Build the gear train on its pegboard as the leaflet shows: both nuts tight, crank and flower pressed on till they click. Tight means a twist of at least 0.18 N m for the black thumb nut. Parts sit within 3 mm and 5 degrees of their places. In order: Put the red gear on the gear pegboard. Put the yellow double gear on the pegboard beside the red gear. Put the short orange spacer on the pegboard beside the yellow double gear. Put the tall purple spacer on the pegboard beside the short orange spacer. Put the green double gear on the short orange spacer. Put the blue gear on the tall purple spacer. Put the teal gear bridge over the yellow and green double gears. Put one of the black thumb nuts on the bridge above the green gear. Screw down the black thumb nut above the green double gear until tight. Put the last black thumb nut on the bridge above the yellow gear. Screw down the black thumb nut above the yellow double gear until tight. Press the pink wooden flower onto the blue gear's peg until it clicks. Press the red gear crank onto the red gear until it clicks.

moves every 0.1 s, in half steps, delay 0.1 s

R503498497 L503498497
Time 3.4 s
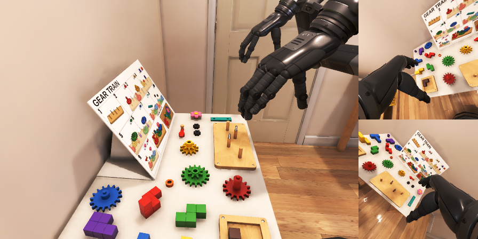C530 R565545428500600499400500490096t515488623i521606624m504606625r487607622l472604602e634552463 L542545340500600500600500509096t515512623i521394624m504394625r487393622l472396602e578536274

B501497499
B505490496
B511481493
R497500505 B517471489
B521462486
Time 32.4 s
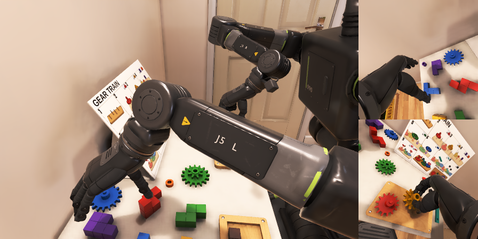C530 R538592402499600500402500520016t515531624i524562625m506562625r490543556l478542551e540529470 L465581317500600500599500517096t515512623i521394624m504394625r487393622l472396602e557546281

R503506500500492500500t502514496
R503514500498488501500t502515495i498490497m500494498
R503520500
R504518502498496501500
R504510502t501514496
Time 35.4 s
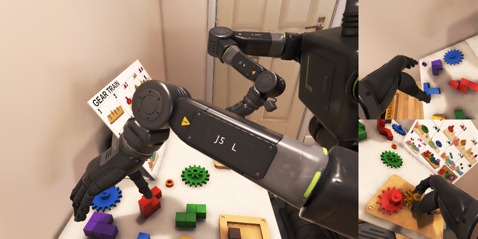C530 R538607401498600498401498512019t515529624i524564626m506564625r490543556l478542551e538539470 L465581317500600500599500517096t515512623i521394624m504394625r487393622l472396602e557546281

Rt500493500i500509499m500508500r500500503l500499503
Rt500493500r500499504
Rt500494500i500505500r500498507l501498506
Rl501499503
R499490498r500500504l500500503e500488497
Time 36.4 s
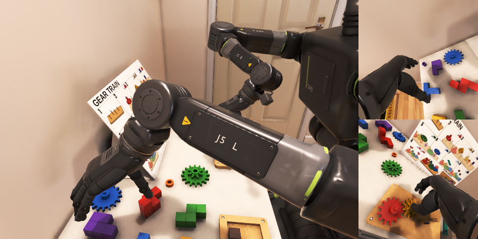C530 R531600396498600498401498511036t515521624i524572626m507572625r490541565l478540558e539534469 L465581317500600500599500517096t515512623i521394624m504394625r487393622l472396602e557546281

R423498439500492500500e495502458
R424502441500492500500e495504455
R425502442500492500500r500499500l501499501e496508454
R423502439498492501500e495526450
R420502439500492503500e496554447
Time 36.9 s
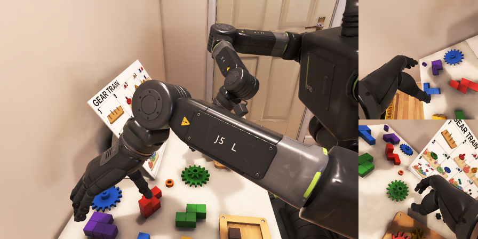C530 R510600380500600499400500504036t515521624i524572626m507572625r490540566l479539559e537534458 L465581317500600500599500517096t515512623i521394624m504394625r487393622l472396602e557546281

R420504439500492503500e498576443
R425512442500494500500e504570438
R432526447500494500500e510552433
R445534457500494503500e512534442
R470538475e511530463
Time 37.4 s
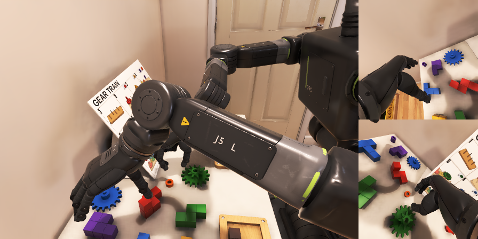C530 R489604364501600500400501497036t515521624i524572626m507572625r490540566l479539560e538549442 L465581317500600500599500517096t515512623i521394624m504394625r487393622l472396602e557546281

R490534490e506532482
R499518498498498501500e503522495
hold
hold
hold
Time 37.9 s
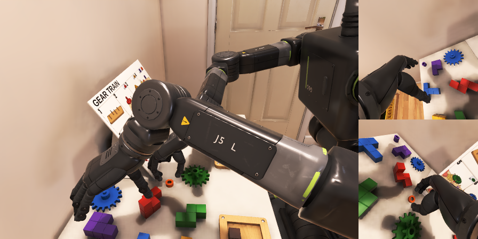C530 R486609362500600500400500496036t515521624i524572626m507572625r490540566l479539560e539554438 L465581317500600500599500517096t515512623i521394624m504394625r487393622l472396602e557546281

R503498503
hold
R503502503
R503514500
R503524500
R503526500
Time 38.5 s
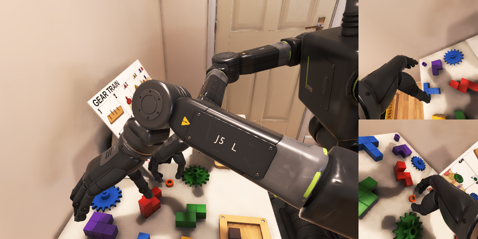C530 R486612362500600500400500496036t515521624i524572626m507572625r490540566l479539560e539555438 L465581317500600500599500517096t515512623i521394624m504394625r487393622l472396602e557546281

R503520500t500504500i500494499m500496500
R503510500t500510500i500489499m500490500e505516493
R503502503t500502500i500498500m500499500
R503500503t501509498i499496499m499497499r500501498l500500499
Rt500502500i500498500m500497500r500501500l500501500
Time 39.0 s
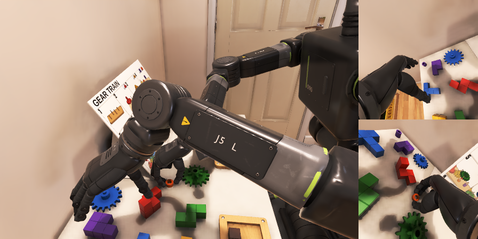C530 R486616362500600500400500496024t515527624i524566625m507567625r490540566l479539560e540559437 L465581317500600500599500517096t515512623i521394624m504394625r487393622l472396602e557546281

Ri500496500m500496500l500500501
Rt500498501i500497501m500496501r500500501l500500501
Rt500503500i499500500m500499500
Rt501512496i499496498m500496498r500500498l500500498
R504486502t502521493i499493497m499493496r500500497l501500497
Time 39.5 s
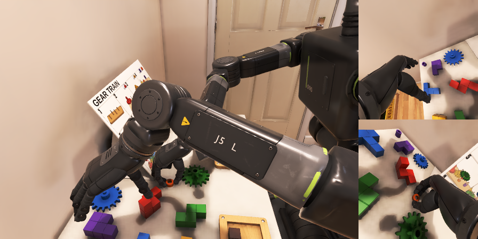C530 R486616362500600500400500496019t515529624i523563625m506564626r490541566l479539560e540559437 L465581317500600500599500517096t515512623i521394624m504394625r487393622l472396602e557546281

R509462508t502521493i499491497m499491496
R521442519500504500500i499489497m499489496r500500497l501501497
R544438539500512500500r500500497
R566448553500516500500i498488496l500500498
R574462563500518500500m500491496r500500497l500500498e491482556
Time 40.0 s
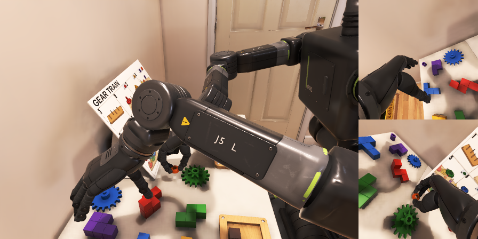C530 R493605367499600499400499501014t515534623i525563625m505562625r491541561l479540556e538555443 L465581317500600500599500517096t515512623i521394624m504394625r487393622l472396602e557546281

R575474568500520500500e494486553
R578478571502520499500r499500497l500501498
R581478571500520497500
R583478571500520497500r500501498l500501498e500474544
R582478570502520499500e499440537
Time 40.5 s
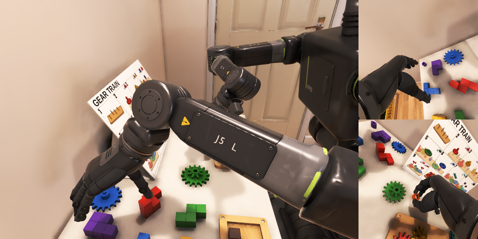C530 R514598385499600498402499519014t515533624i524562625m505562625r490540558l479541553e537553458 L465581317500600500599500517096t515512623i521394624m504394625r487393622l472396602e557546281

R581476568502520499500e502420532
R581478568502520499500r499501499l500501499e507416525
R583480571502522499500e512412521
R583486571502522496500e517412515
R579494570502520496500r500501499e520414509
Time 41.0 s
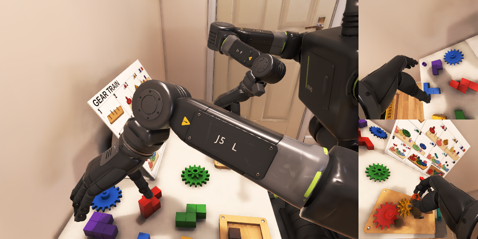C530 R535593403498600499407498537014t515533624i524562625m505562624r490542556l478542551e538533467 L465581317500600500599500517096t515512623i521394624m504394625r487393622l472396602e557546281

R565508558502516499500e512450506
R540524537502512499500e502492496
R518530516
R507518505
R504506502
